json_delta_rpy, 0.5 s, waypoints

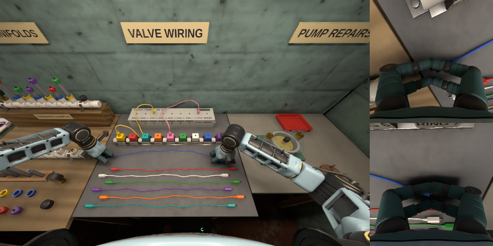R 396 -180 -5, 0 0 -100, -1 -100 0, 0, tips 19 -4 106, 19 4 108, -19 4 107, -19 -4 107. L 413 410 -3, 0 0 -100, -38 -92 0, 0, tips 19 5 108, 19 -6 109, -19 -5 108, -19 7 108. Base. Head 0 49. Camera 131 0 590, 66 0 -75, 0 -100 0

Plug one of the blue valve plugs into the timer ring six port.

{"right": {"position": {"x": -6.3, "y": 0.1, "z": -0.2}, "rotation": {"roll": 0.0, "pitch": 0.2, "yaw": 0.0}, "thumb": {"thumb_x": 0.0, "thumb_y": 2.2, "thumb_z": -2.9}, "index": {"index_x": 0.0, "index_y": -6.3, "index_z": -7.0}, "middle": {"middle_x": 0.0, "middle_y": -4.7, "middle_z": -5.9}, "ring": {"ring_x": 0.0, "ring_y": 5.3, "ring_z": -5.9}}, "left": {"position": {"x": -7.4, "y": 1.3, "z": -1.8}, "rotation": {"roll": 0.1, "pitch": 0.1, "yaw": -0.1}, "thumb": {"thumb_x": 0.0, "thumb_y": 0.0, "thumb_z": -1.2}, "index": {"index_x": 0.0, "index_y": 2.2, "index_z": -2.4}, "middle": {"middle_x": 0.0, "middle_y": 1.1, "middle_z": -2.2}, "ring": {"ring_x": 0.0, "ring_y": -2.6, "ring_z": -2.2}}, "base": {"forward": 0.0, "left": 0.1, "turn_left": 0.0}}
